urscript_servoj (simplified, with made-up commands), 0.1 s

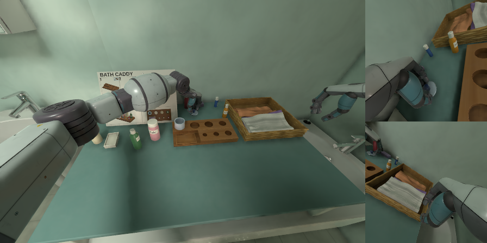R joints -19 80 60 107 81 -61 9, 616 -638 188, 5 0 -100, 100 0 5, 26, tips 22 35 153, 30 81 154, 6 82 155. L joints 110 13 -84 67 72 -52 10, 906 -145 35, 0 0 -100, -70 71 0, 38, tips 21 -28 153, 30 -87 154, 6 -87 154. Torso joints 372. Base. Head -6 41. Camera 239 -8 529, 75 -7 -66, -10 -100 0
right: servoj([-0.3250, 1.3970, 1.0442, 1.8653, 1.4078, -1.0691, 0.1616])
right: rq_move(198)
right: set_thumb([0.022, 0.035, 0.153])
right: set_index([0.030, 0.081, 0.154])
right: set_middle([0.006, 0.082, 0.155])
left: servoj([1.9113, 0.2275, -1.4646, 1.1670, 1.2487, -0.9042, 0.1822])
left: rq_move(173)
left: set_thumb([0.021, -0.028, 0.153])
left: set_index([0.030, -0.087, 0.154])
left: set_middle([0.006, -0.087, 0.154])
set_torso([0.372])
set_base([0.000, 0.000, 0.0000])
set_head([-0.0995, 0.7222])

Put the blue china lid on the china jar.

right: servoj([-0.3244, 1.3969, 1.0451, 1.8656, 1.4081, -1.0701, 0.1614])
right: set_thumb([0.021, 0.034, 0.153])
left: servoj([1.9210, 0.2285, -1.4813, 1.1676, 1.2600, -0.8950, 0.1866])
left: rq_move(188)
left: set_thumb([0.021, -0.032, 0.153])
left: set_index([0.030, -0.083, 0.154])
left: set_middle([0.006, -0.083, 0.154])
set_base([0.000, 0.000, -0.0001])
